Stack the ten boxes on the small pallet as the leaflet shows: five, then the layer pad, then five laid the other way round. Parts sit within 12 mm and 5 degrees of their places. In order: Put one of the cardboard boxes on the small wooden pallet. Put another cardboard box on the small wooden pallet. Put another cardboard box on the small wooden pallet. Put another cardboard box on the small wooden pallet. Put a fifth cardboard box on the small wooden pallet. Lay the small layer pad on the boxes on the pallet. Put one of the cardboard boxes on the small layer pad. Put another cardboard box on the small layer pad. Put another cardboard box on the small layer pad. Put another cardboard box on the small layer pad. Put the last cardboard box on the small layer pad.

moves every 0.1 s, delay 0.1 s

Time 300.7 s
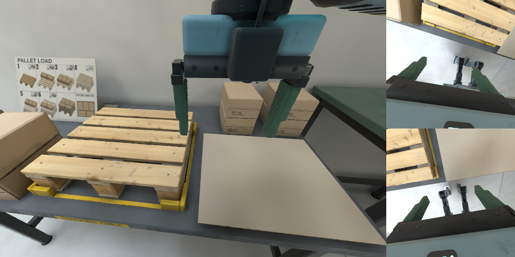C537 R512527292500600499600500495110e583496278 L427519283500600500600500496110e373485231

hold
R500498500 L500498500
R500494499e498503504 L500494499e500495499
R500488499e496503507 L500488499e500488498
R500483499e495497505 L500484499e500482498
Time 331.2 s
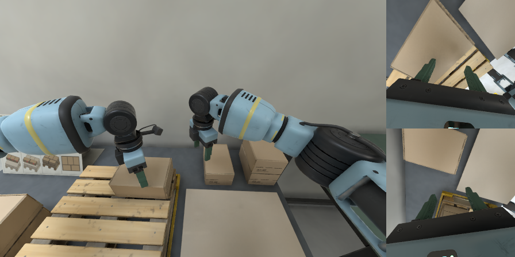C537 R509595347500600500549500413070e568547298 L459595318505599491549489413070e388537289

R523499516500483499500 L546499488497483497500
R523499516500483499500 L548498489497483497500
R522499515500482500500 L549499490497482496500
R520499514500482500500 L549499492498482496500e533500513
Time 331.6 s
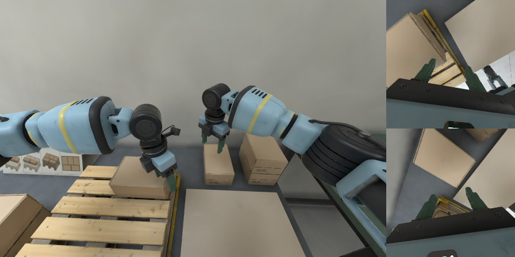C537 R520595354500600500571500429070e571546298 L480595313511599488570484430070e401537296

R520500513500482500500 L550500492498482497500e535499512
R520500512500482500500 L551500493498482496500e535500510
R519499511500483500500 L551500495498482496500e537502509
R517499509500483500500 L551499496499483496500e538501507
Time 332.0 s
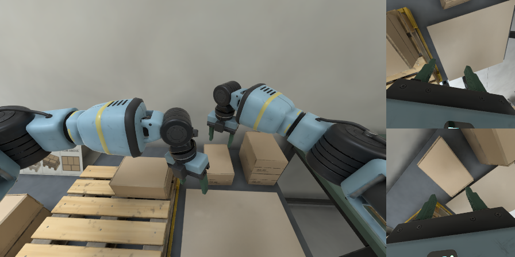C537 R529595360500600500587500451070e573545298 L502595310519598489585478453070e416538302

R517500508500482500500 L552499496499483496500e540501505
R518498508500482500500 L553498498499482495500e542500503
R518501506500482499500 L553501499499482496500e541501500
R517500505500482500500 L552500502500482496500e543500498
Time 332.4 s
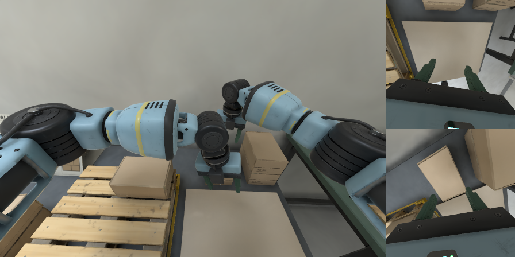C537 R538595364500600500598500480070e575544297 L528595308527596494594472481070e439537304

R516499504500483500500 L551499502501483496500e542498495
R514501502500486500500 L543500503501486496500
R510498503501489500500 L533498503501489497500
R505502501500494500500 L517501502500494498500
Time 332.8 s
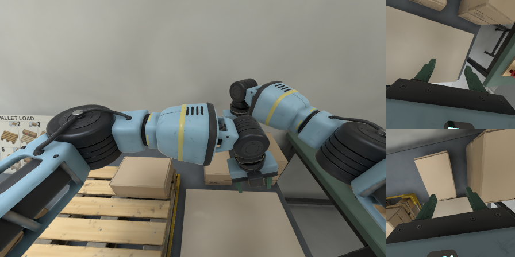C537 R544595366500600500600500504070e578544297 L549595309533594501594467503070e455538302

hold
hold
hold
B501500499
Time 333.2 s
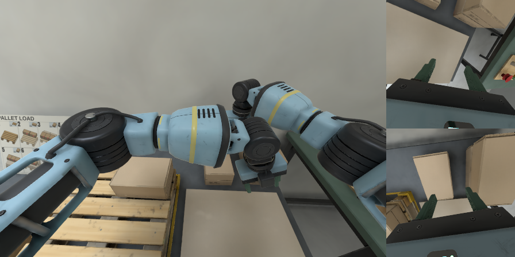C537 R545595366500600500600500507070e578544297 L552595309534594502594466506070e457539301

B509497493
B523491482
B536486471
R503504504499500500500 B545482464
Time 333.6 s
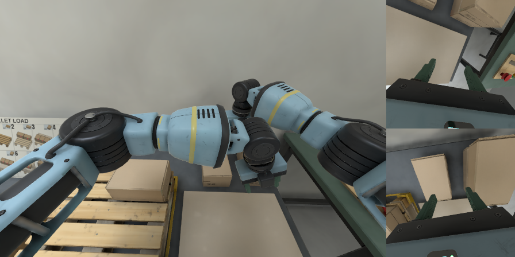C537 R545594367500600501600500507070e581544299 L552595310534594503594466506070e459539306

B546481463
B540484467
B528489477
B513495489
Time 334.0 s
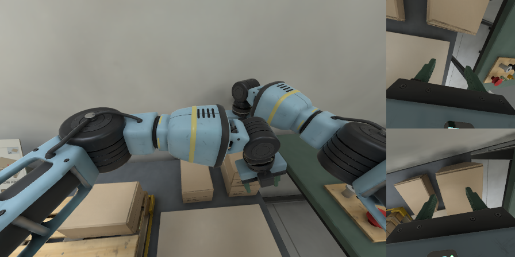C537 R545596366500600500600500507070e579544297 L551595309534594502594466506070e457538302

hold
hold
hold
hold
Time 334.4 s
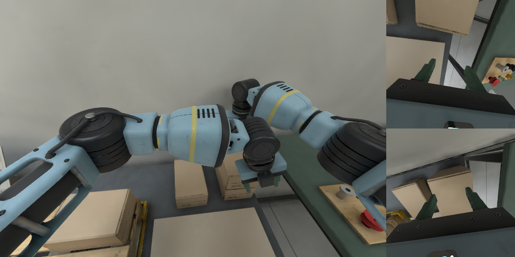C537 R545595366500600500600500507070e578544297 L551595310534594503594466506070e457539302

hold
L500500500
hold
hold
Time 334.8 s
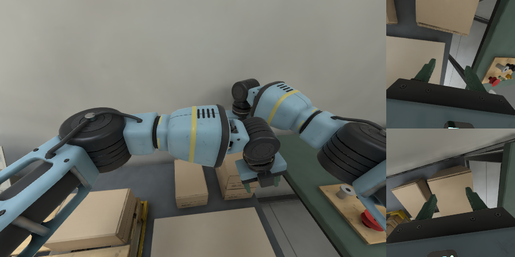C537 R545595366500600500600500507070e578544297 L551595309534594503594466506070e456539302

hold
R500504506504500500500 L500502502
R499507513509500501500 L499503504
R499511518514500501500 L499505505
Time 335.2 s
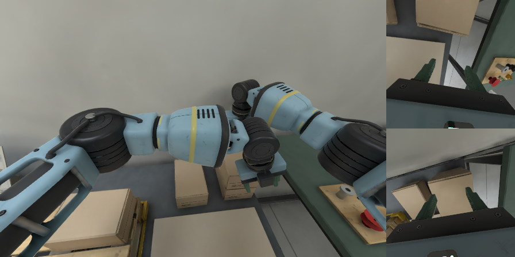C537 R545596368500600504600500507070e578545297 L551596310534594503594466506070e456539302

R500512522517500501500 L499506506
R500514522516500501500 L500509507
R499515519515500502500 L500511506
R499517512510500501500 L499516503
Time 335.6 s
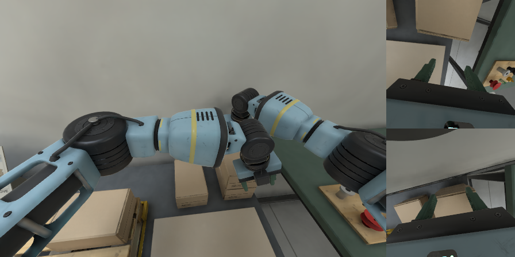C537 R545603378498595530600500507070e584550295 L551599313534594502594466506070e456542302

R500519504505500500500 L500521502
R500516497 L500523501
R501512491 L500522500
R502507483e517501494 L500520499
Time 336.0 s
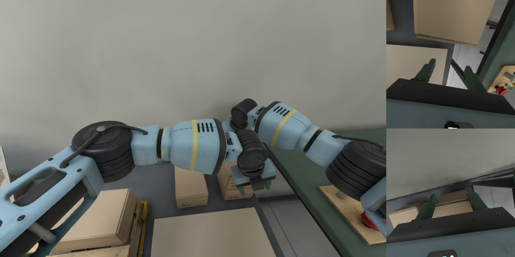C537 R545608378498594535600500507070e587554294 L551609313534594502594466506070e457547301

R502506476 L500518500
R502507479498500500500 L500514500e501505499
R502508486497500500500 L500510500e501502500
R501511493492500499500 L500506500
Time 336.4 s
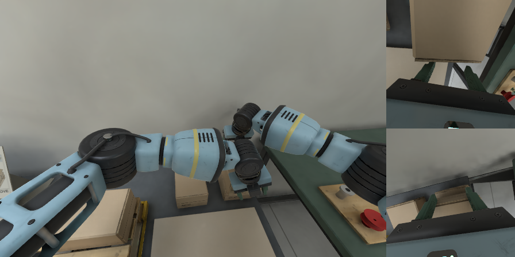C537 R545609372498593536600500507070e593554292 L551615314534594503594466506070e457550301

R501515497487500499500
R500517498483500499500
R500518497481500498500 L500500501
R500516496483500498500 L500500501
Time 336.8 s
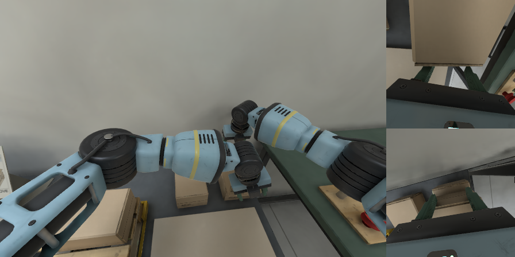C537 R545613371499599514600500507070e581554295 L551616313534594503594466506070e458550301

R500513495486500498500 L500500502
R501512493491500498500 L500501506
R501512490495500499500 L500501510
R501512487 L501501511
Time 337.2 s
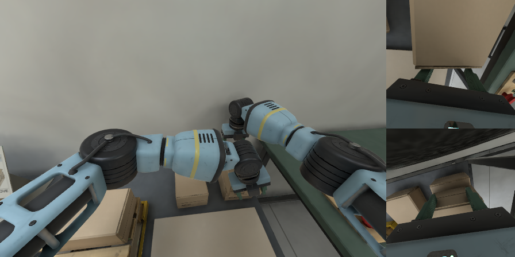C537 R545614369499600501600501507070e573553297 L551616315534594502594466507071e458551301

R502511488 L501500512
R501511487498500499500 L500500513
hold
L498501512502503500500
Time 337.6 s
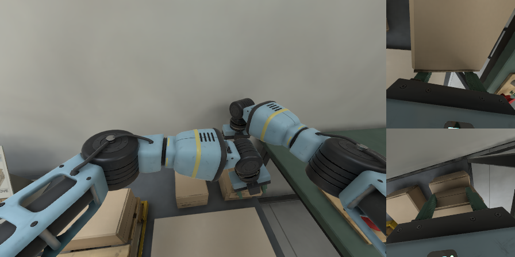C537 R546613369499600502600501506070e576554297 L551616315534594502594466509071e458551301

hold
hold
R499503489 L498496511
R496493487 L496489510502502500500
R486479482498498499500e511488499 L488478505502501500500
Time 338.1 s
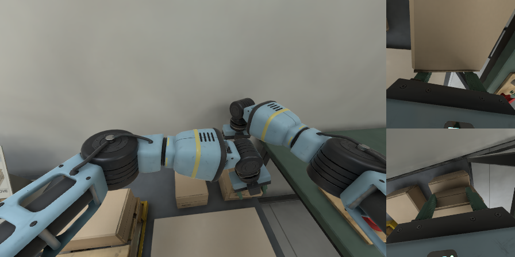C537 R545612367499600501600501506070e577553296 L551615314534594501594466509071e457550300

R476467477 L478467499502500500500
R467464470498497499500 L471463493502500500500e469474507
R463466467498496499500 L468464489501499500500e466474506
R462467466498496500500 L467464489501499500500e466474503
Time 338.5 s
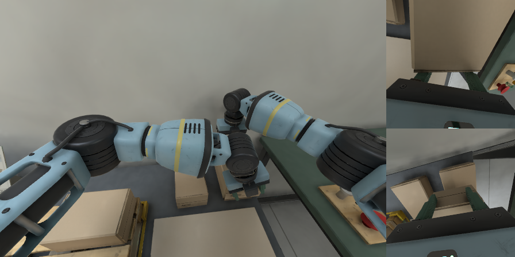C537 R535600361500600502600500509070e579548296 L543603308534594504593466511071e449543303

R463468467498496500500 L468466489500499501500
R467471470498496500500 L472469493501499500500
R474481474497497499500 L478478496
R486488482 L487486504500501500500
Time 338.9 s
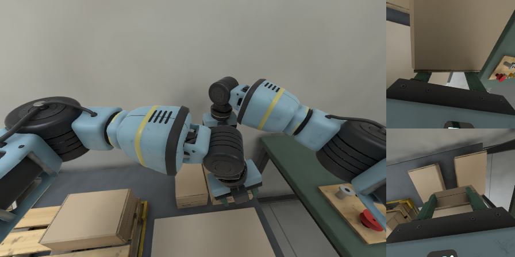C537 R521588351500600502599500513070e576542297 L530591298534594505593465514071e435533304

R494495487 L495493509
L498496512501501501500
R497499490498498500500
hold
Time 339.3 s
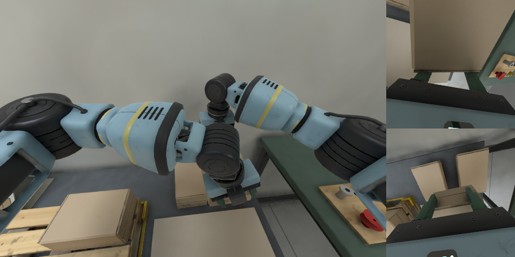C537 R519587350500600502599500513070e576542297 L529590297534594505593466515071e434532304

L498497512
B499501500
B499504501
B498507502
B497509503
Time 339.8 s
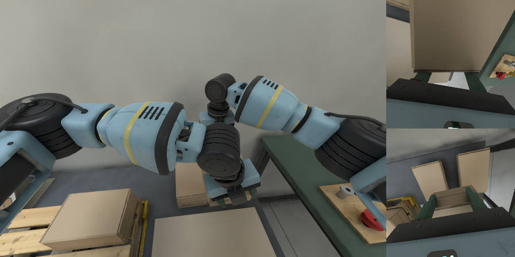C537 R519587350499600502599500514070e576542297 L529590297534594505593466515071e434532304

B497511503
B496514504
B495517505
B495519505
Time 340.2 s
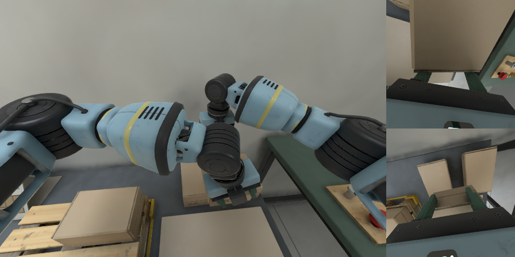C537 R519587350499600502599500514070e577542297 L529590297534594505593466515071e435532304

B494521506
B493523507
B493525507
R497498490 B493527507
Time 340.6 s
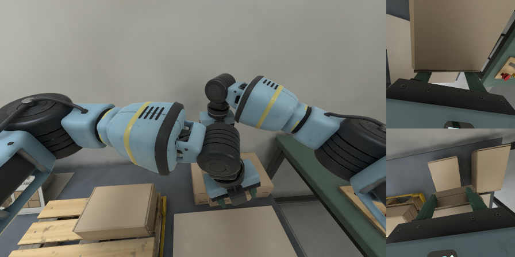C537 R519587350499600502599500514070e577542297 L529590297534594505593466515071e436532304

B492529508
B491531509
B490532510
B490533510
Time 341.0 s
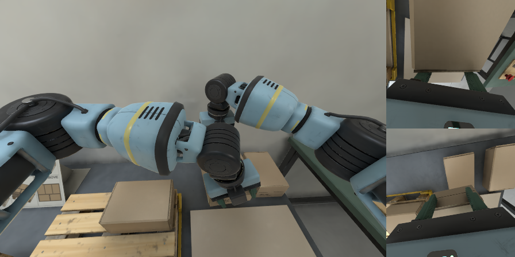C537 R519587350499600502599500513070e576542297 L529590297534594505593466515071e434532304

B490535510
B490536510
B489537510
B489538511
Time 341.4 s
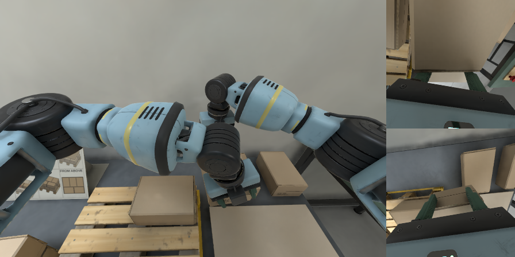C537 R520587350500600502599500513070e578542297 L529590297534594505593466515071e437532304

B489538511
B488539511
B488539511
B489539511
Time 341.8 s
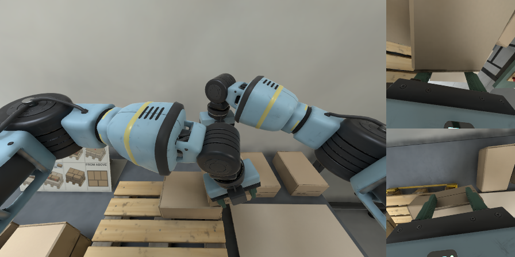C537 R519587350500600502599500513070e578542297 L529590297534594505593466515071e437532304

B489539511
B489539511
B488539511
B489538511
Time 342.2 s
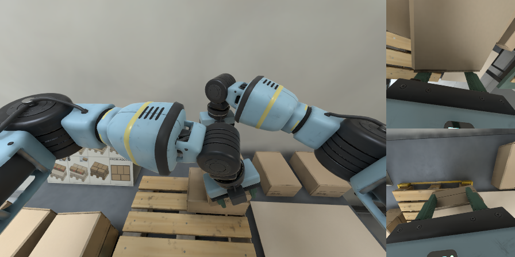C537 R519587350500600502599500513070e576542297 L529590297534594505593466515071e434532303

B489537511
B489536510
B490535510
B490534510
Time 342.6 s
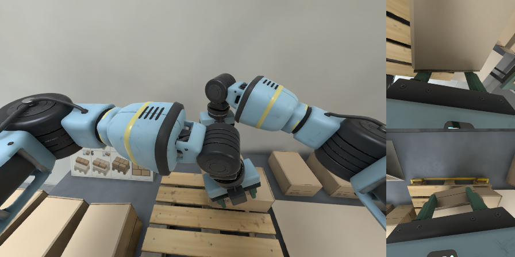C537 R520587350500600502599500513070e578542297 L529590297534594505593466515071e437532304

B491533509
B491531509
B491529509
B492527508
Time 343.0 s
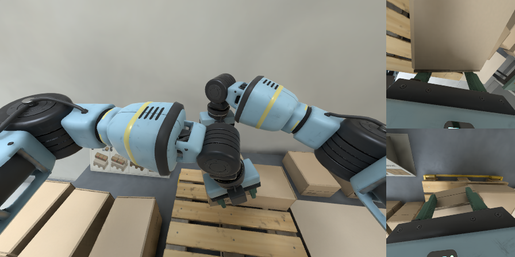C537 R520587350500600502599500513070e578542297 L529590297534594505593466515071e436532304

B493526507
B493524506
B494522506
B495519506
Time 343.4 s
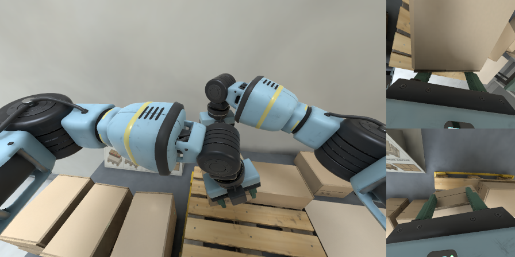C537 R520587350500600502599500513070e578542297 L529590297534594505593466515071e436532304

B495517505
B496514504
B497512503
B497510503
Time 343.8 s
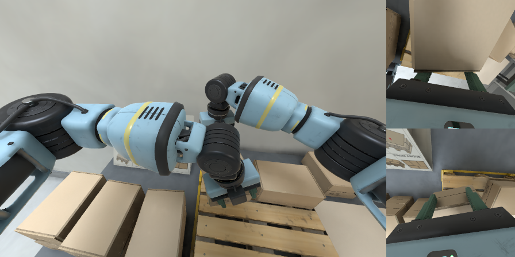C537 R520587350500600502599500513070e576542297 L529590297534594505593466515071e434532304

B498507502
B499504501
hold
hold
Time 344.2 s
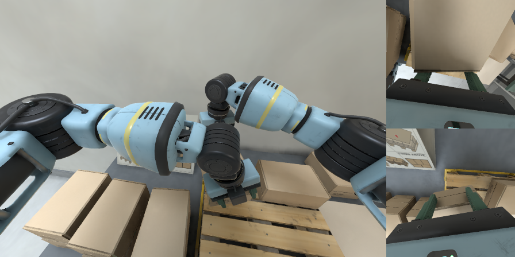C537 R520587350500600502599500513070e576542297 L529590297534594505593466515071e434532304

hold
hold
hold
R501499492498503499500 L494497512501506500500
R506500493498508500500 L490498513501511500500
